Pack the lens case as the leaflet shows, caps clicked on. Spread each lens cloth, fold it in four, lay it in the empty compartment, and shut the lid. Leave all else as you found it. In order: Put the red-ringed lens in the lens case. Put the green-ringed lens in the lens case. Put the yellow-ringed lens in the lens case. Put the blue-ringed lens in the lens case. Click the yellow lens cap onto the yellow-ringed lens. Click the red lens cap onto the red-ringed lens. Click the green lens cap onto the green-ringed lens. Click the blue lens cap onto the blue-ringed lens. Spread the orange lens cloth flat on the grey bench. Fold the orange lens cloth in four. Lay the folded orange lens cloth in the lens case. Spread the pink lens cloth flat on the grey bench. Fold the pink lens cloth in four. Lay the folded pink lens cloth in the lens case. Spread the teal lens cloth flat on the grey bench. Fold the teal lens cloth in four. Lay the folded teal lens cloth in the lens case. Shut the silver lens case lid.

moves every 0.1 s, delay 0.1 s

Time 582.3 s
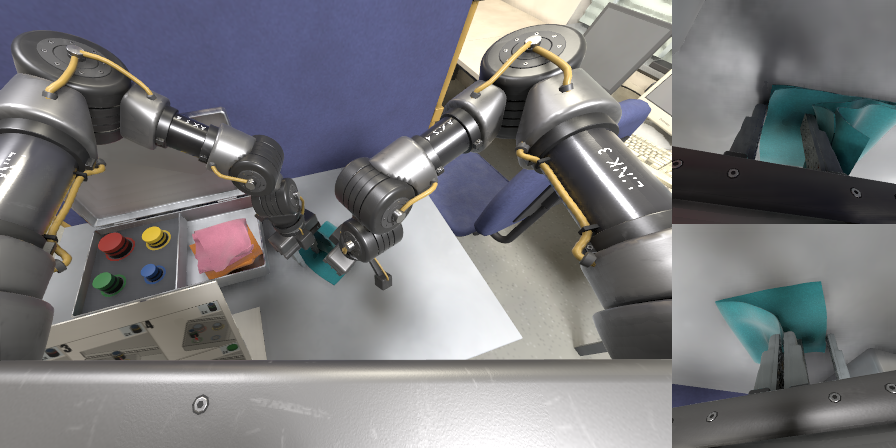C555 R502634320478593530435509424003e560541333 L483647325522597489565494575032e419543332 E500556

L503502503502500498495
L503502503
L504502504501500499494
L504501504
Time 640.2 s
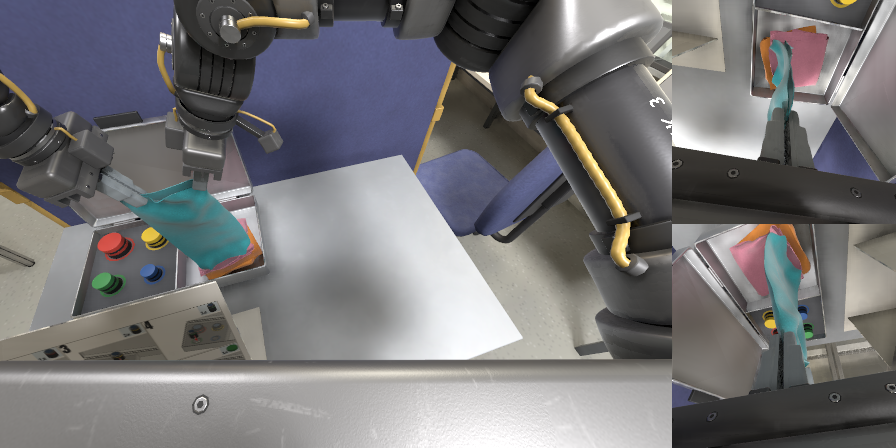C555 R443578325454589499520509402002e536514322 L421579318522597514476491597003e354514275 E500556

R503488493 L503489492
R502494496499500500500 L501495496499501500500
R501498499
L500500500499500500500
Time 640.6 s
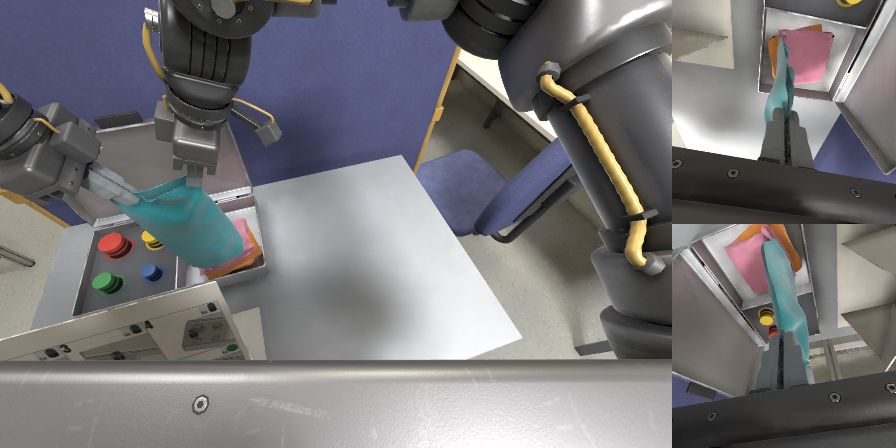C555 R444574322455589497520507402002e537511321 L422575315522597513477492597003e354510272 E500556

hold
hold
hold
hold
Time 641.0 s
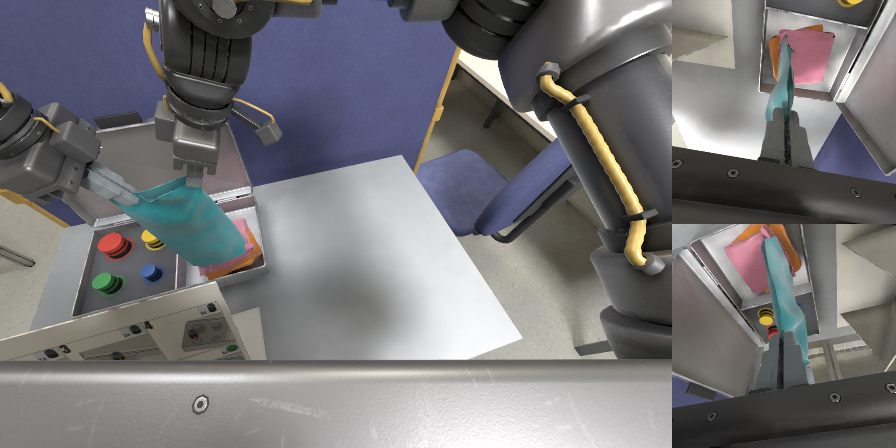C555 R444574322455589497520507402002e537511321 L422575315522597513476493597003e354510272 E500556

hold
hold
hold
hold
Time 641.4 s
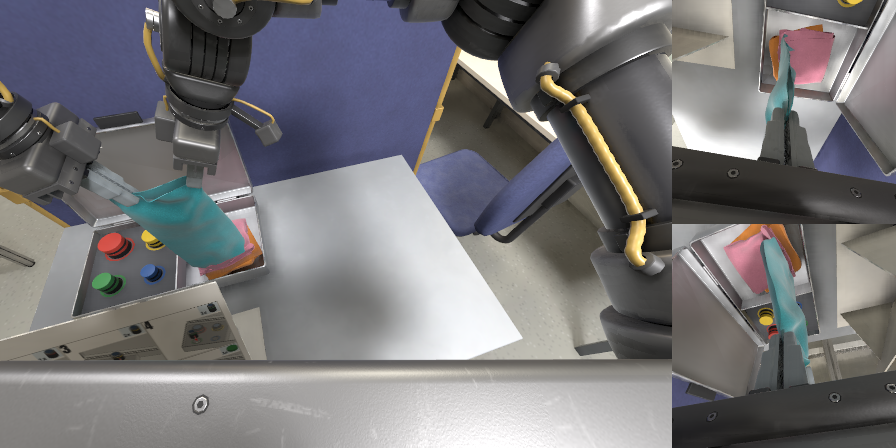C555 R444574322455589497520507402002e537511321 L422575315522597513476493597003e354510272 E500556

hold
hold
hold
hold
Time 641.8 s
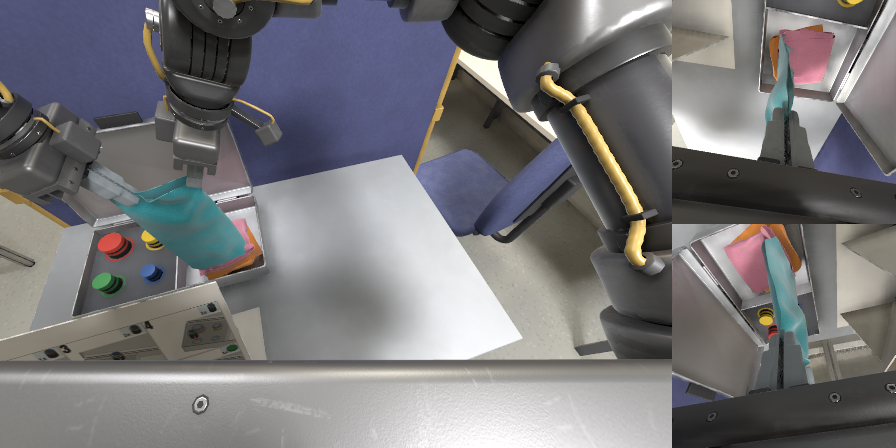C555 R444574322455589497520507402002e537511321 L422575315522597513476493597003e354510272 E500556

hold
hold
hold
hold
hold
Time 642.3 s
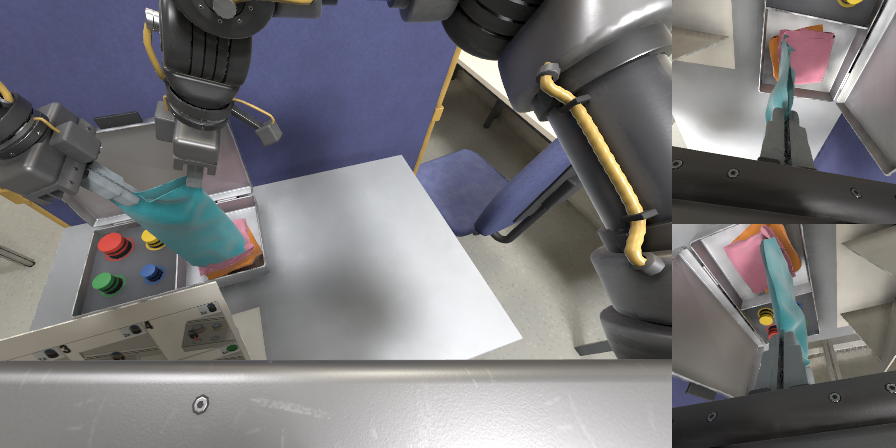C555 R444574322455589497520507402002e537511321 L422575315522597513476493597003e354510272 E500556

hold
hold
hold
R502498496499500500500 L501498495497500500500
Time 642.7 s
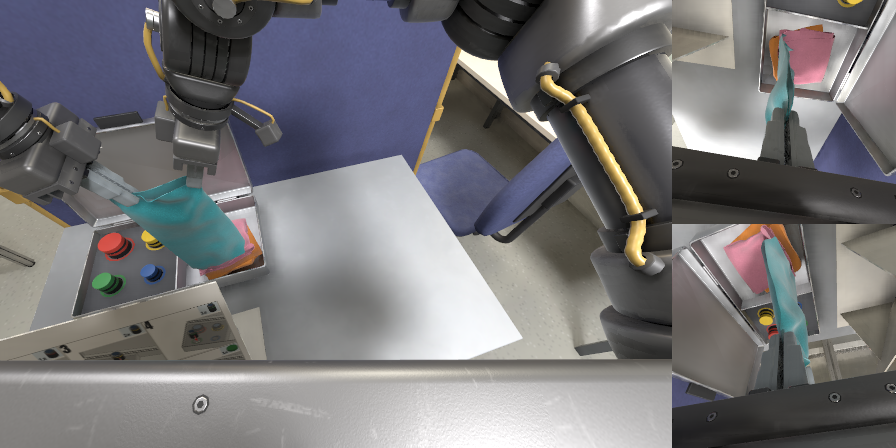C555 R444574322455589497520507402002e537511321 L422575315522597513476493597003e354510272 E500556

R503496490498500500500 L503497490494500499500
R506495483496500499500 L505495483490500498500
R507494479495500499500 L507495478488500497500
R508496476494500499500 L508497476487500497500
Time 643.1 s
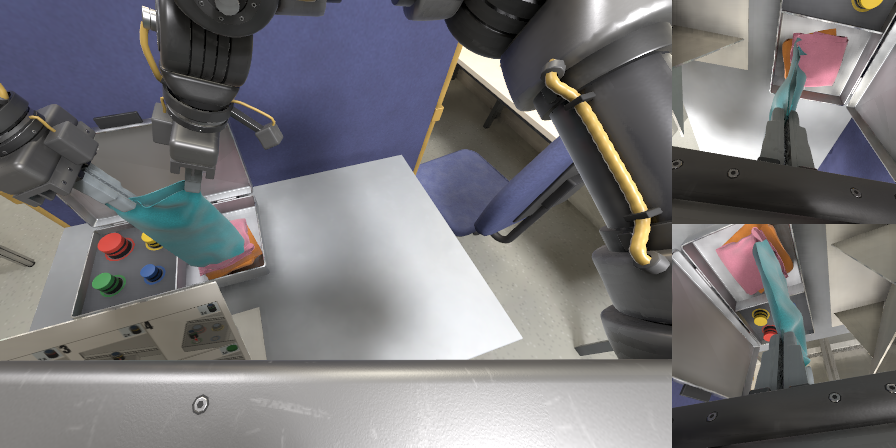C555 R445572316455589493520503402002e538511321 L423574309524597502476504597003e355509272 E500556

R508500476494500499500 L508500476488500497500
R508506478495500499500 L507506478490500498500
R506510481496500499500e503505503 L506511481492500498500
R504516487 L504516487494500499500
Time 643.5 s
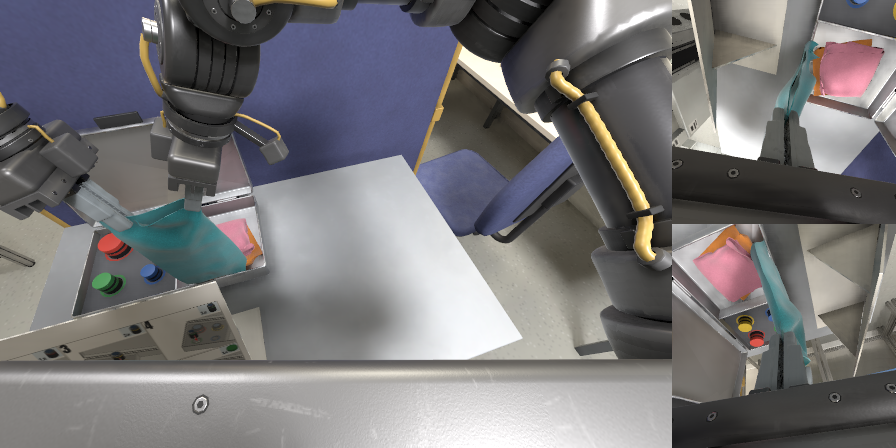C555 R448573309456589488519496402002e540512323 L426575301527596490477517596003e354510272 E500556

R502520493 L502519493e498506503
R500521500 L500521500500500500500e499506504
R498519507501499500500 L498519507502500500500
R497514514503499501500 L495515514505501501500
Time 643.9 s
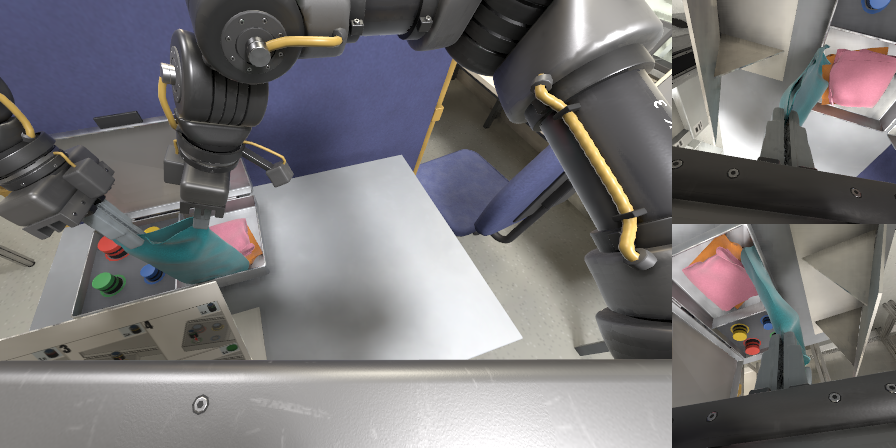C555 R448581307456589487520495402002e539517324 L426583300528595487477519595003e353514274 E500556

R495511519506500501500 L493511519508500502500
R494508523507501502500 L493508523510500503500
R494507524508500501500 L493507524510500503500
R494506525507500501500 L493507524510500503500
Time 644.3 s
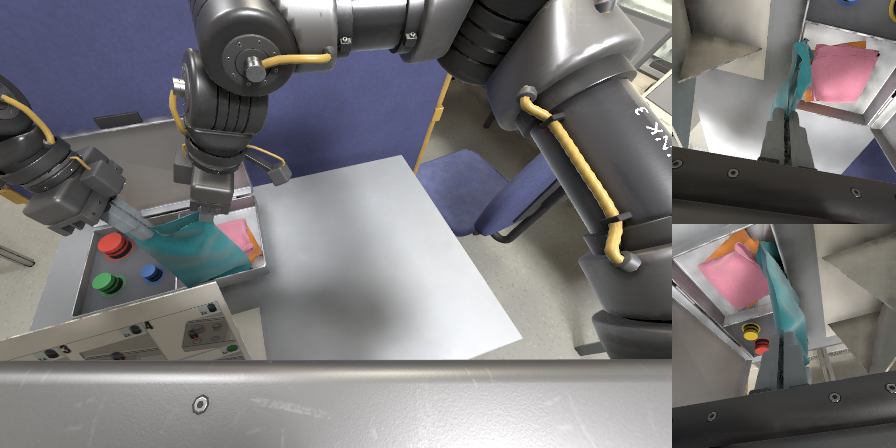C555 R446585314455589493520503402002e539519325 L424587307526597497477510597003e354515276 E500556

R493506525506500501500 L492507524510500503500
R493507525505501502500 L492507524510500503500
R493507524505500502500 L492507523510500503500
R495505519504500501500 L494505518508500502500
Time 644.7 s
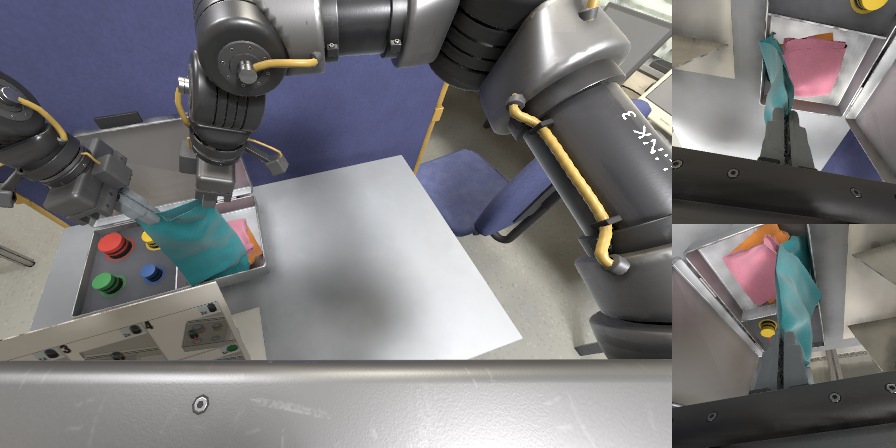C555 R443588325454589501520511403002e537521325 L421590317522597510477495597003e354517278 E500556

R496503512 L496503512506500501500e500500499
R498501506 L498501506
R500500502501500500500
hold
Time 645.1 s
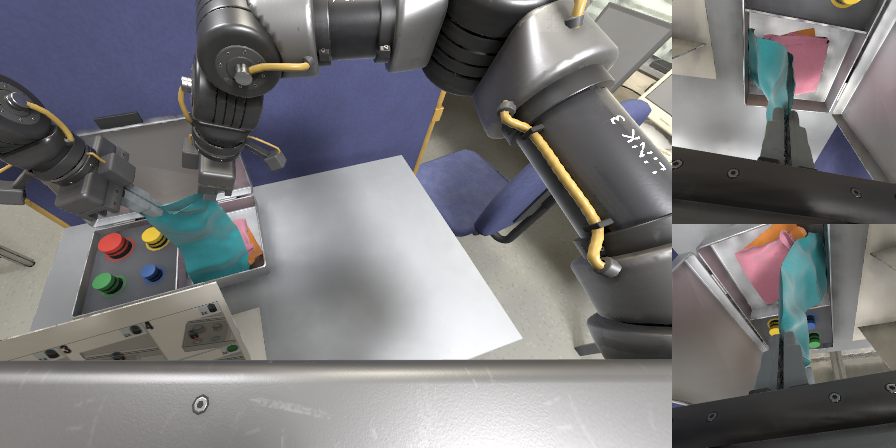C555 R442589328453588502520513403002e536521324 L420591321521596515477490597003e354518278 E500556

hold
hold
hold
hold
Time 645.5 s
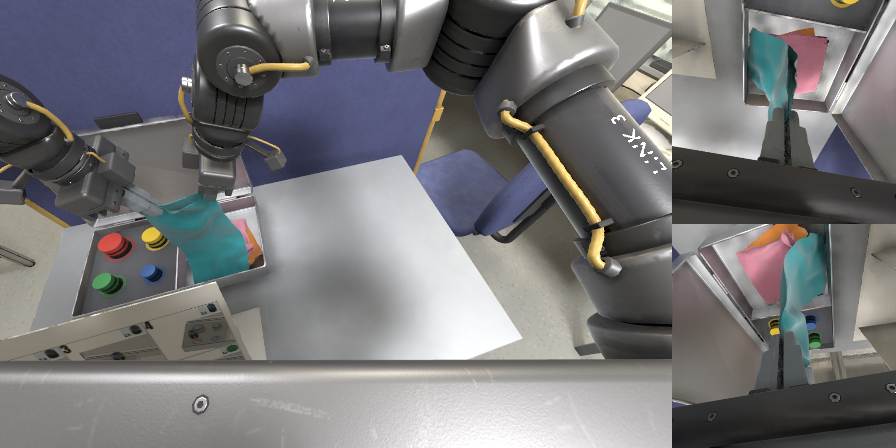C555 R442589328453588503520514403002e535521324 L420591321521596516477490597003e353517277 E500556

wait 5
R500500503 L499501503501500501500
R498501507501500501500 L498501507
R497501512502500501500 L496501512502500501500
R496501515503500501500 L495501516503500501500
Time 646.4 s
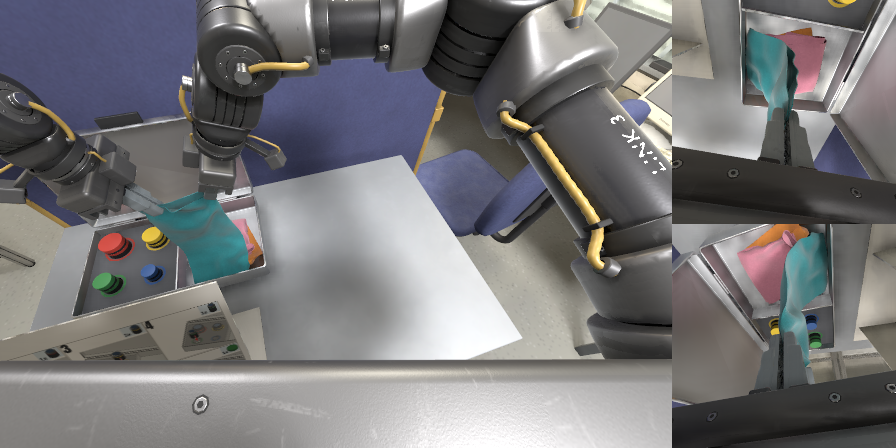C555 R441590330453588503520514403002e535522325 L419591323521596517477488597003e354518278 E500556

R495501516503500500500 L495502517504500501500
R495501517503500500500 L495502517504500501500
R495501517503501501500 L495501517503500501500
R495501517503501501500 L495501517503499501500
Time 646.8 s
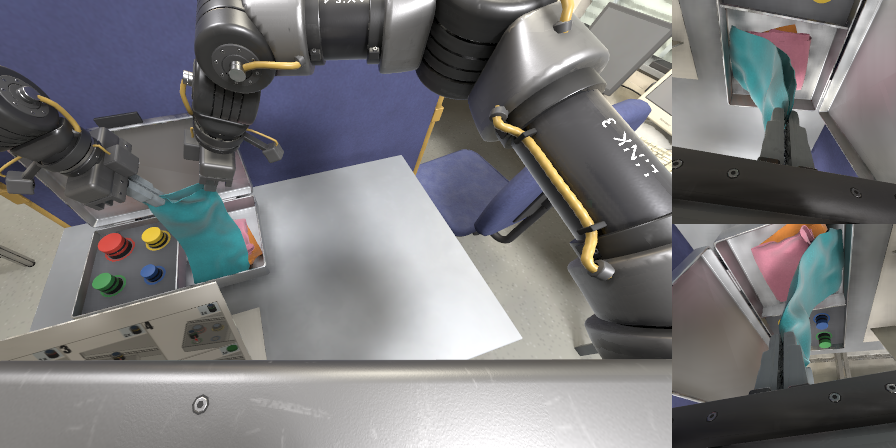C555 R439590336453588506520518404002e533522324 L417592329520596521477484596003e354519280 E500556

R497501514 L496501513
R498500509 L498501509502500501500
R499500504501500500500
hold
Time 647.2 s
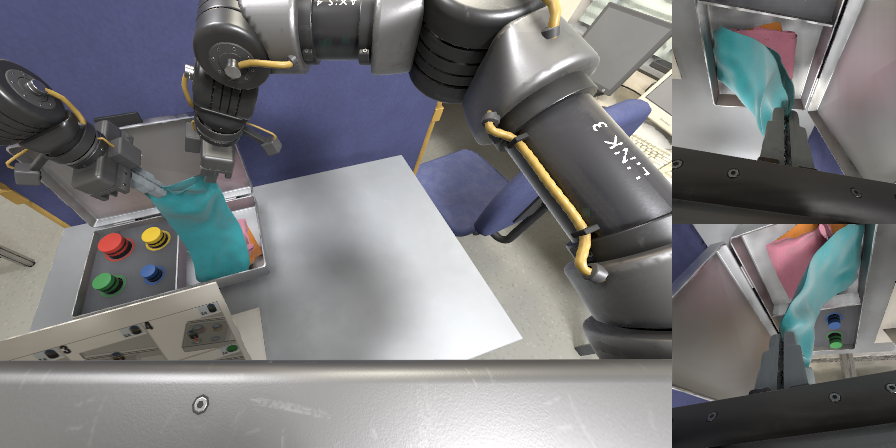C555 R438590341452587509519520404002e532523323 L416592334519595523477481595003e355519281 E500556

hold
hold
hold
hold
hold
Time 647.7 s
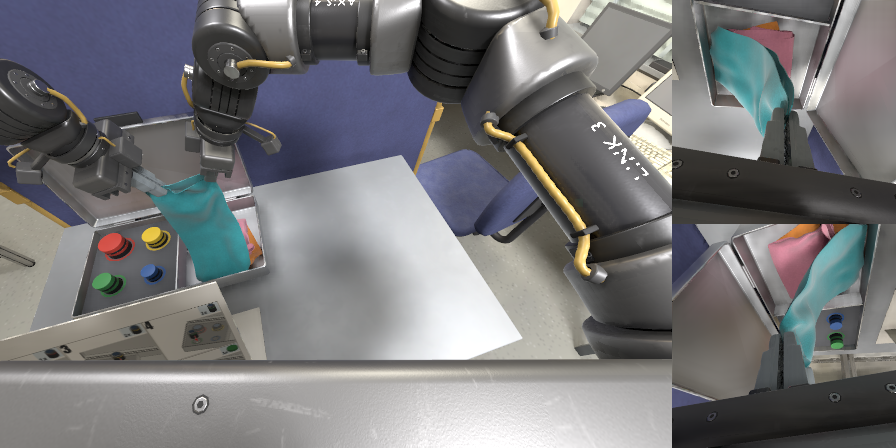C555 R438591341452587509519521404002e532523323 L416592334519595524477481595003e355519281 E500556

R500498502 L499498502
R499497504501500501500 L498497504501500500500
R498495507e498493497 L497496507
R497494509502500501500e497494497 L497495509502500500500
R497493511502500500500 L497494511502500501500
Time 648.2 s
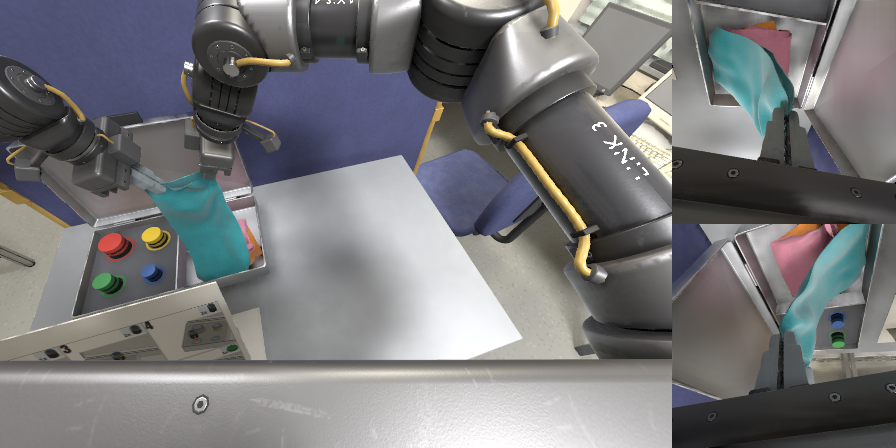C555 R437590343452587510519521404002e531522323 L415591335519595525477480595003e355519281 E500556

R498494510502500500500 L497494510502500501500
R499495509 L497495509
R499496506 L498496506
L499498503501500500500
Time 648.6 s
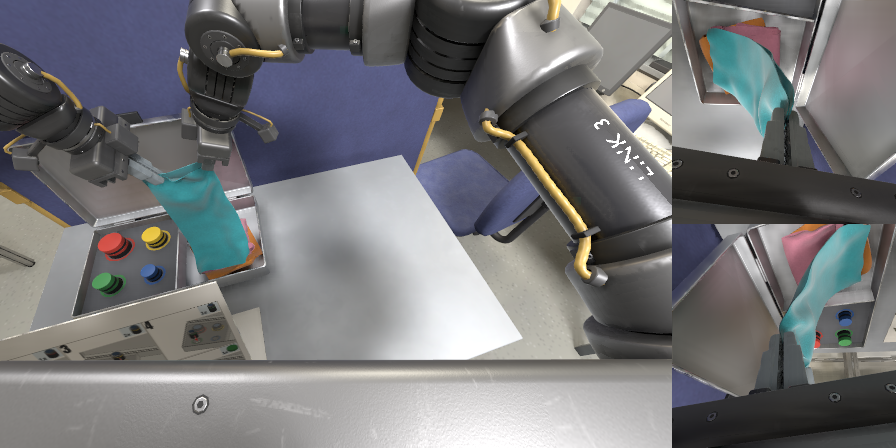C555 R436587347452587511519523405002e529521322 L414589340518595527477478595003e356518282 E500556

R500499501501500500500
hold
hold
hold
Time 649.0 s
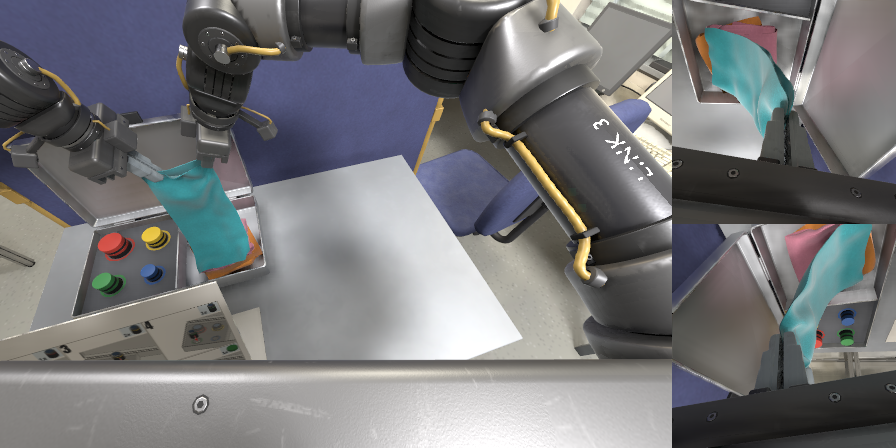C555 R436587347452587512519524405002e529520322 L414589340518594527477477595003e355518282 E500556

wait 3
R501503500 L500504499
R501508500 L500508500
R501514500 L500514500e500503502
R500517501 L500517501
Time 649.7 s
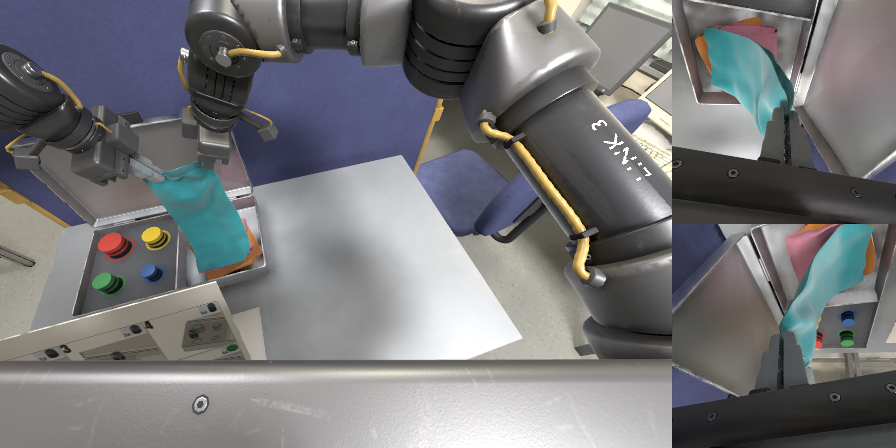C555 R436588347452587512519524405002e529521322 L414590340518594527477477595003e355519282 E500556

R500519501501500501500 L500520501501500501500
R500519501 L499520500
R500519500 L499520500
R501519501501500500500 L500519500501500500500
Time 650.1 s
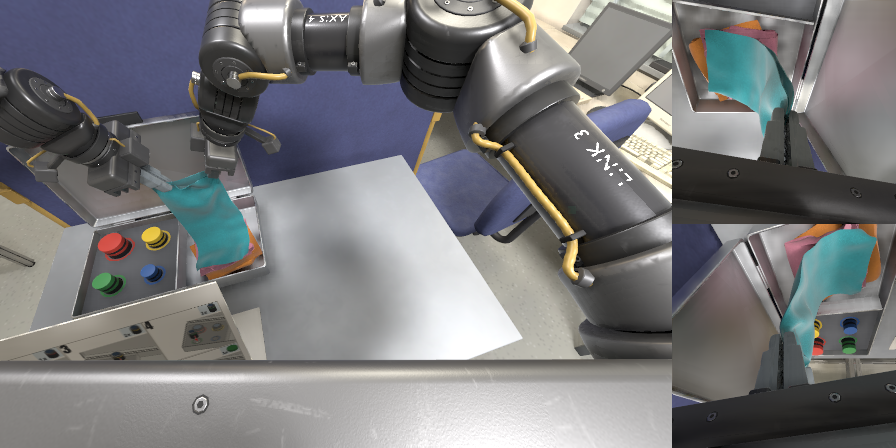C555 R436596348451586513519525405002e530527324 L414598341518594528477476594003e355523284 E500556

R501519500 L500519500
R500520500501500500500 L500519500501500500500
R500519500501500500500 L500520500
R501519500 L500520499
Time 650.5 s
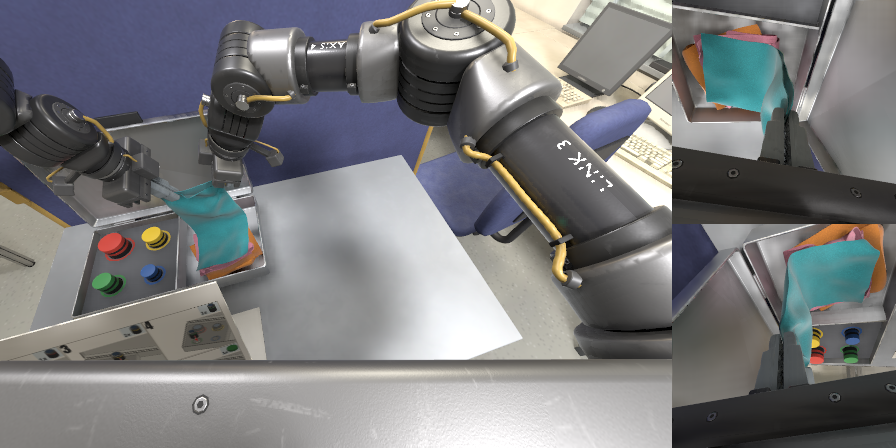C555 R436603348451586513519526405002e529531325 L414605341518594529477475594003e355526285 E500556

R501519500501500500500 L500520499501500501500
R501519499e500509501 L500519500
R501514500 L500514500e499506502
R501510499 L499509500501500500500e500501500
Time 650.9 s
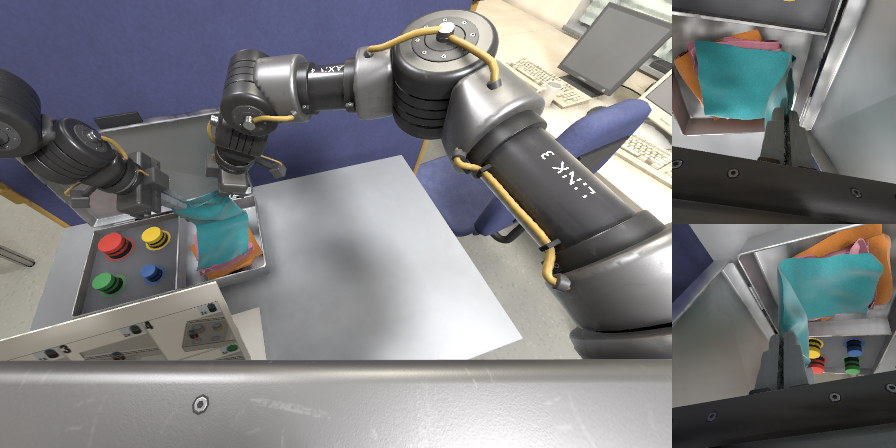C555 R436610348451586514519527406002e529536325 L414613341517594530478474594003e354530286 E500556

Le499501499
R501501500501500500500 L500502499
R501499500
hold
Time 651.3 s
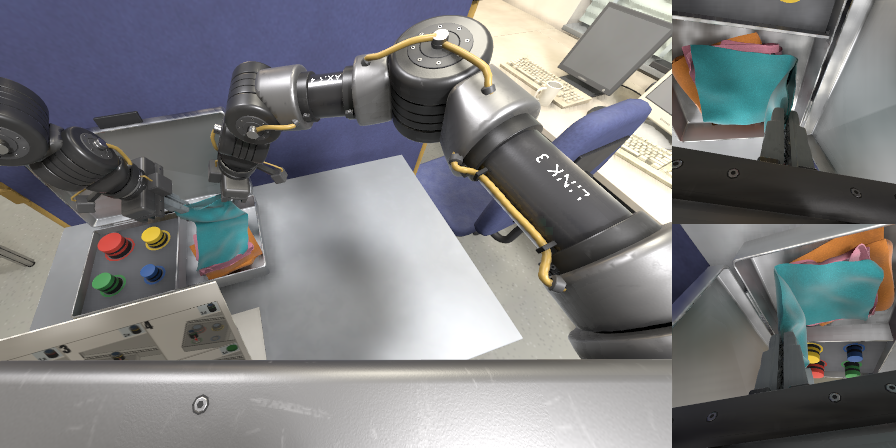C555 R436613348451586515519527406002e529537325 L414615341517594530478474594003e354531286 E500556

hold
R501501497 L501501497
R503503493 L502503493
R504505488501500501500 L503506489
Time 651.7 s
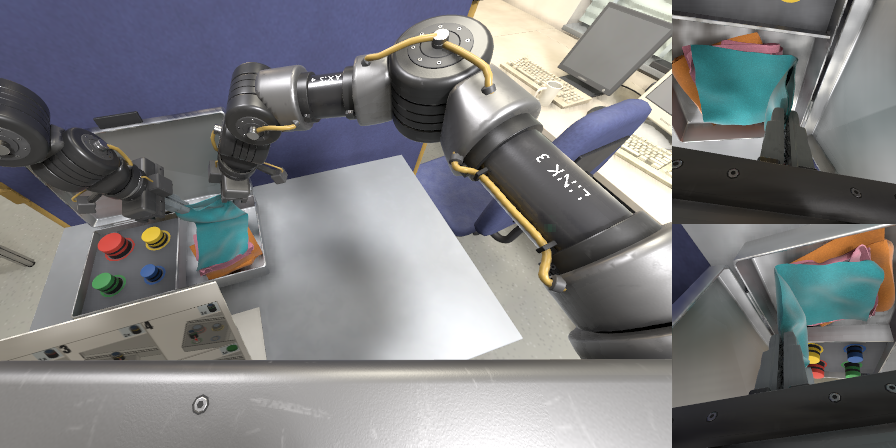C555 R436613347451586515519528406002e529537325 L414615340517594530478474594003e354531286 E500556

R505507485 L504507487501499500500
R506509483 L505509485
R506510483501500500500 L505510485501500501500
R505511484 L504512485
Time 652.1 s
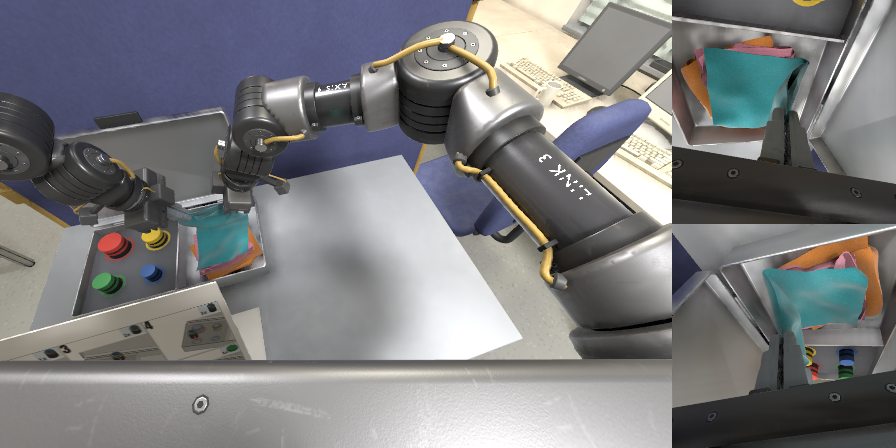C555 R438616341450585516519529406002e532539327 L416618335517593532477473593003e353533285 E500556

R505512485501500500500 L504513486
R505513486501500500500 L504514487
R505515486501500500500 L504515487e497514499
R505515487501500500500 L503515488
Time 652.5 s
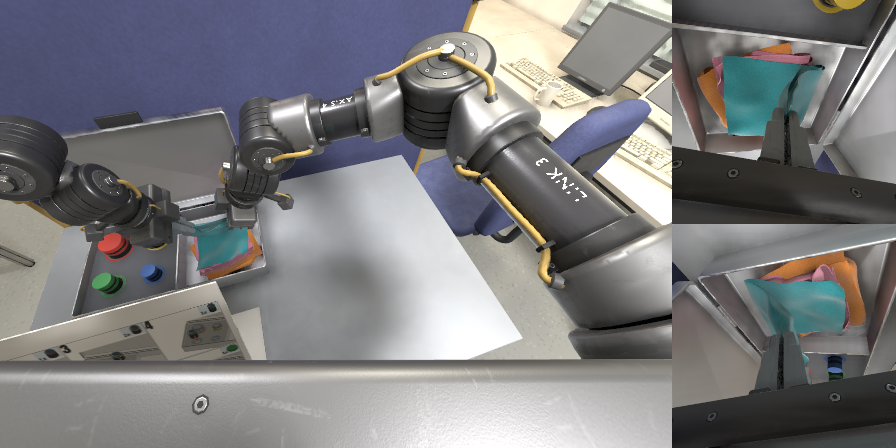C555 R439621336450585517519530407002e533542327 L417623330517593532478472593003e353535286 E500556

R505515488 L503516489
R504515489501500500500 L503517490
R504516490502500500500 L503518490
R503516491e498509500 L502519491
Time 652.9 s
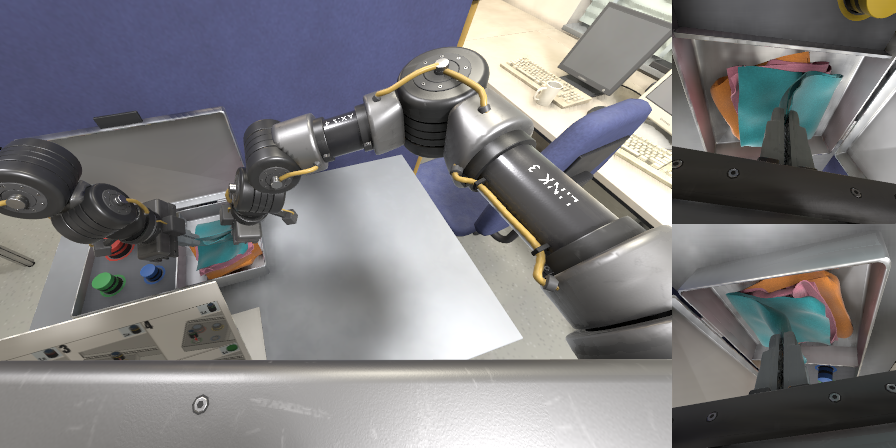C555 R441626331450585518519531407002e533546328 L418629326517593532477472593003e353540286 E500556

R503515493502500501500e500508500 L502519492
R502513495 L501515495
R502509496 L500510497
R501503499501500500500 L499504499
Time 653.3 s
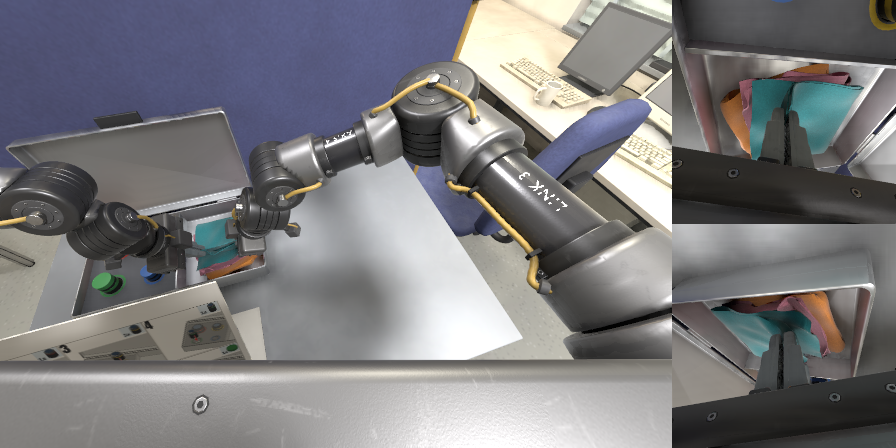C555 R442633328450584520519533408002e533550327 L419636323517593532477472593003e353545287 E500556

L499502499
hold
hold
L499500500500500500500
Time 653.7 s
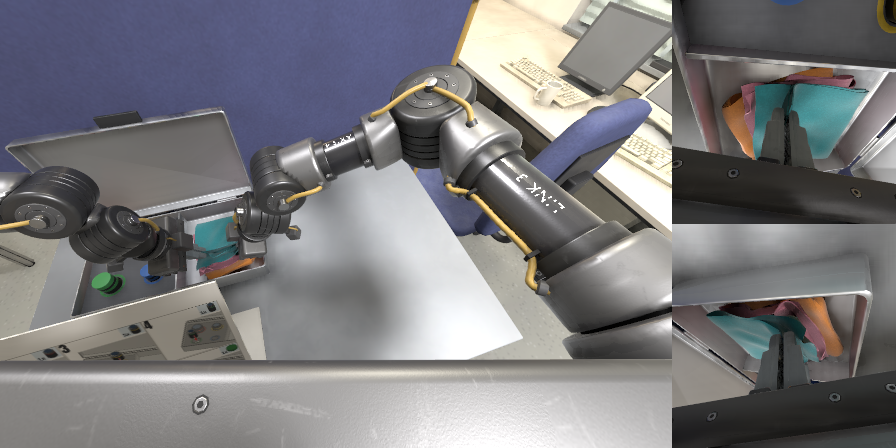C555 R442633328450584521519534408002e532550327 L419637323517593532478472593003e353546287 E500556

hold
hold
hold
L500500500
R501500500498500500500 L500500499499500500500
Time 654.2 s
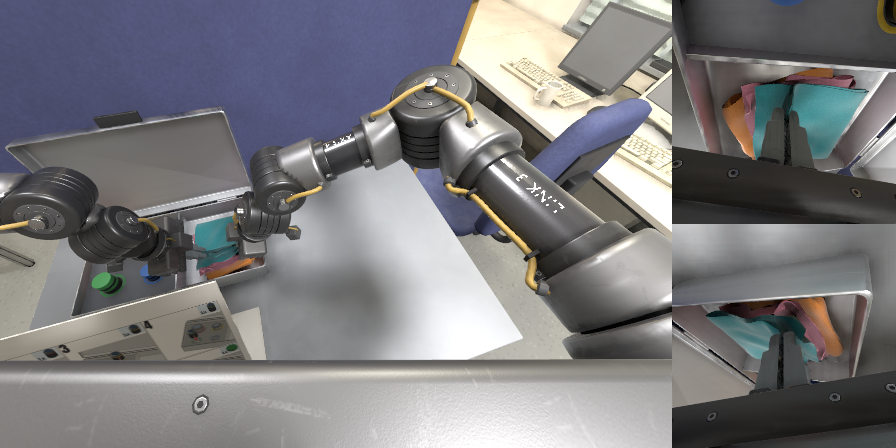C555 R442633328450584521519534408002e532550327 L419637323517593532477472593003e352546286 E500556

R501500499497500499514 L500500498497500500505
R501500498495500499506 L500501497495500499500
R501499497494500499516 L501501495493500499515
R501500495493500499500 L502501494493500498500
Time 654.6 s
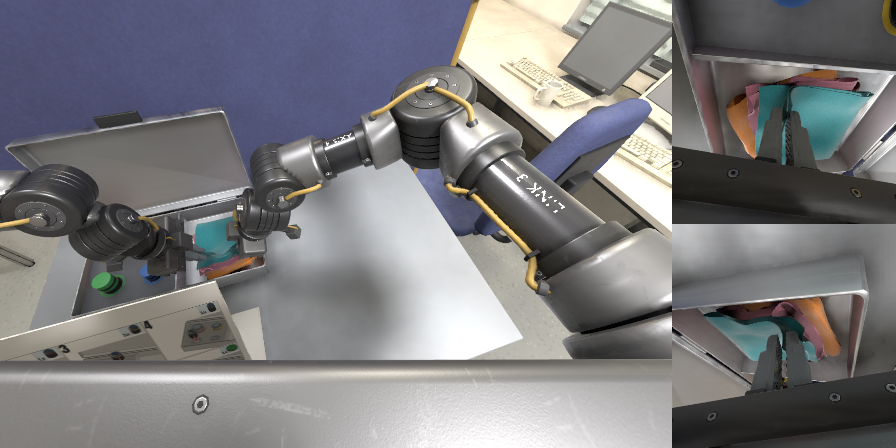C555 R442634327451585516519529406006e533550328 L419637321518595527477478595018e353545287 E500556

R501500494493500499515 L503500493493500498504
R502501494494500499500 L502500494495500499500
R501500496 L502500496497500499500
L501500498498500500500
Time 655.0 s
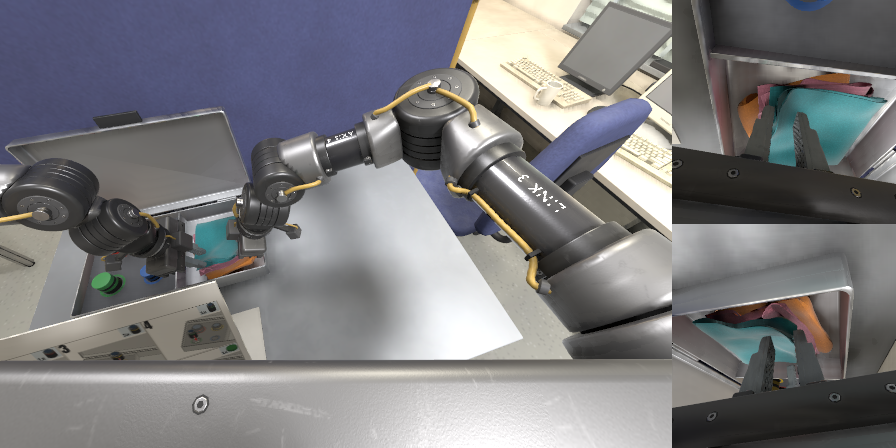C555 R443634325452587510519521404021e533551328 L420637319520596520477484596022e353545287 E500556

R500500499
R501500498499500499500 L500500498499500500500
R501500496498500499500 L501501496
R502499494497500499500 L501500493498500499500
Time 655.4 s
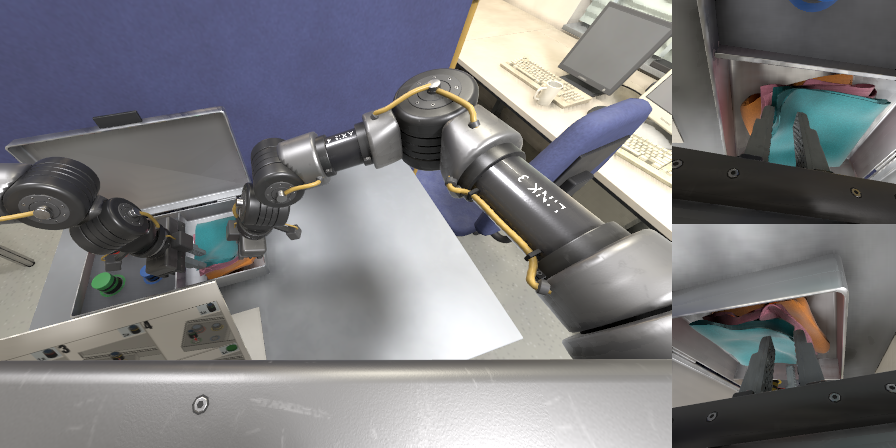C555 R443634325452587508519520404021e533551328 L420638318520596518477486596022e353545288 E500556

R503500491497500500500 L502500492497500499500
R504500490497500500500 L502500491496500499500
R503500491497500499500 L503500491496500499500
R502500493497500499500 L502500493
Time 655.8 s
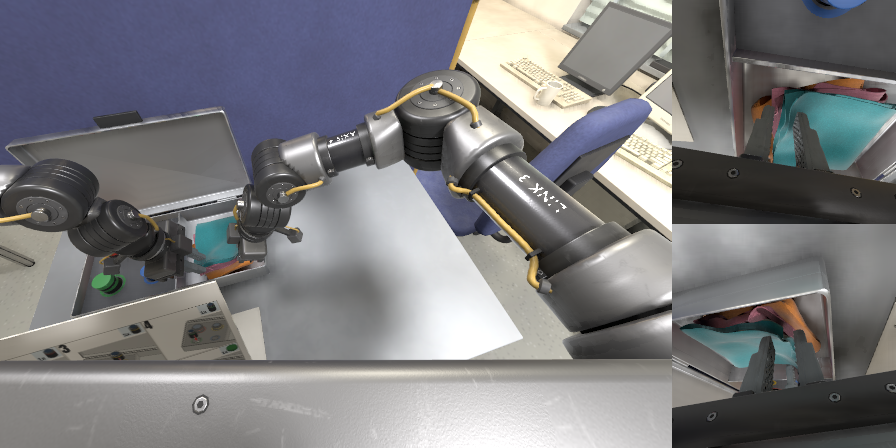C555 R444634322452588505519516403021e534551328 L421638315521597515477490597022e353545287 E500556

R501499495 L501499495498500500500
R502495496498500500500 L500495495498500500500e501493501
R503489497498500500505 L500488496498500500505
R505482498 L500480497
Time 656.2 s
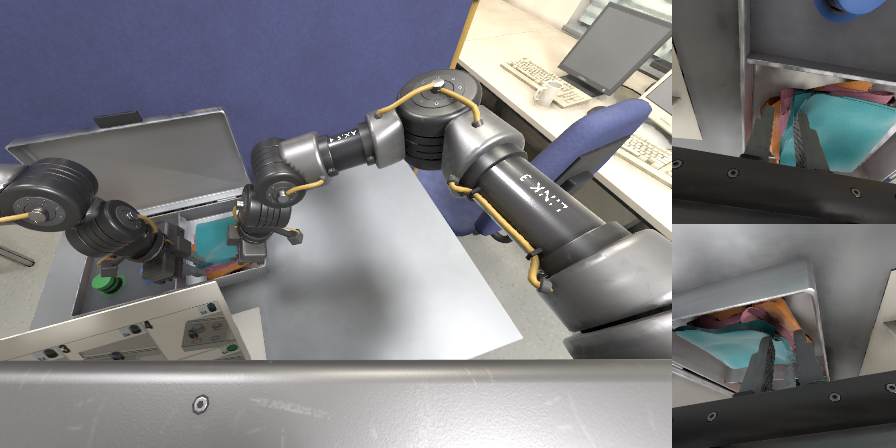C555 R444633320453588503519513403021e534551328 L421637313522597512476493597022e353544288 E500556

R506476499e505479501 L499475497500500500500
R506473501 L498472498501500500500
R506473504501500500500 L497471500502500500500
R507474504 L497471501
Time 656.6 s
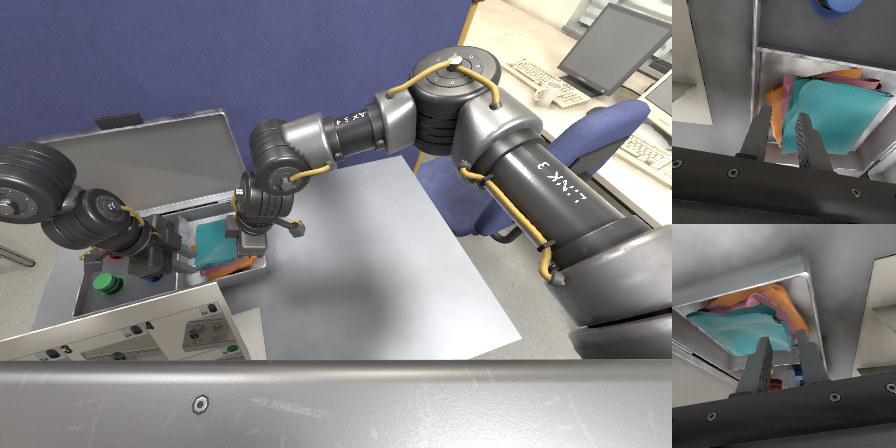C555 R446625320453588502519513403026e536545329 L420628313522597512476493597027e352539285 E500556

R507474503501500500503 L497472502501500501503
R506479502 L498477502
R503486501 L499485501501500500500
R501493501
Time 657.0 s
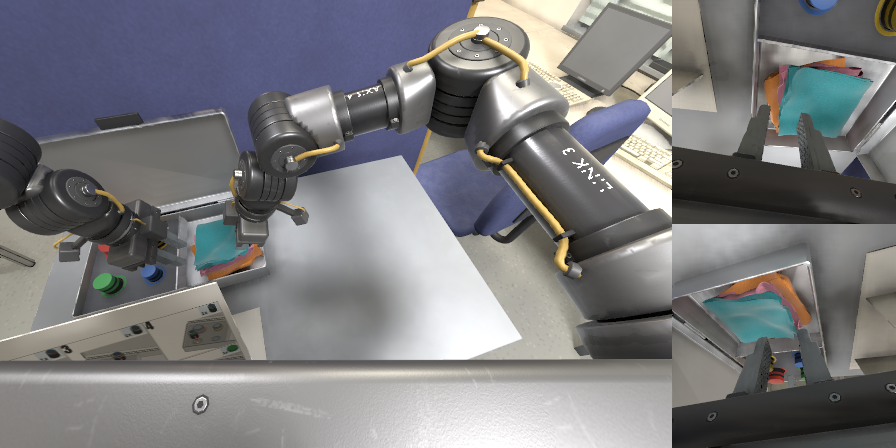C555 R449615321453588503519514403029e540537329 L419617313521597514476491597030e350534281 E500556

L500498500
hold
hold
hold
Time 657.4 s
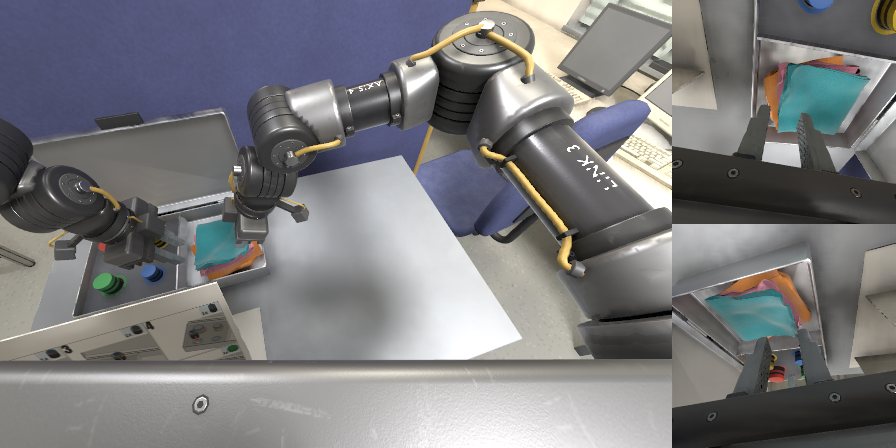C555 R449615321453588503519514403029e540537329 L419617313522597514476491597030e350533280 E500556

hold
hold
R500498500 L500498500
R501492500e500491500 L500492500e502489500
R501483500e500482500 L500483500e501481500
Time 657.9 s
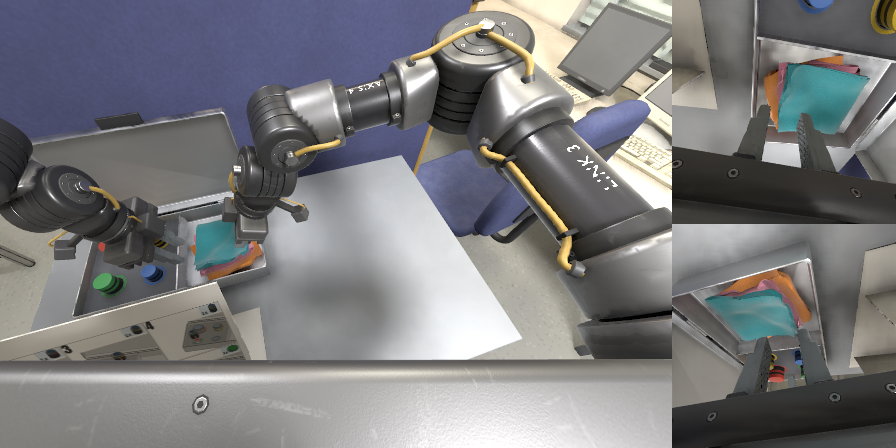C555 R449614321453588503519514403029e540537329 L419616313522597514476491597030e351533280 E500556

R501475500e500474500 L500475500e501475501
R500470499e500472500 L500470499e500473500
R500470500e500471500 L500469499e500472500
R500472500e500473500 L500471500e500473500
